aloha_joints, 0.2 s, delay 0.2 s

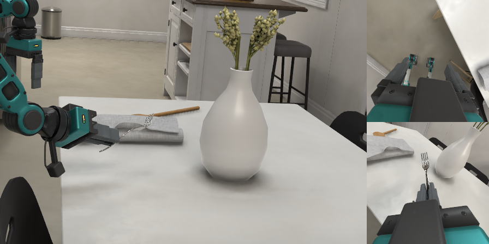R joints 42 141 -101 129 -92 -37 150, 244 -557 841, 92 -22 -32, -1 -83 56, 9. L joints 92 7 -83 77 91 -98 70, 472 -25 830, 0 0 -100, 0 -100 0, 94. Torso joints 16. Camera -680 -1353 1232, 80 53 -27, 57 -81 8
[1.611, 0.119, -1.449, 1.338, 1.581, -1.704, 1.224, 1.00, 0.729, 2.452, -1.761, 2.243, -1.611, -0.646, 2.625, 0.10, 0.016]

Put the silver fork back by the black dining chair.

[1.611, 0.119, -1.449, 1.338, 1.581, -1.704, 1.224, 1.00, 0.742, 2.456, -1.826, 2.204, -1.497, -0.634, 2.790, 0.00, 0.016]
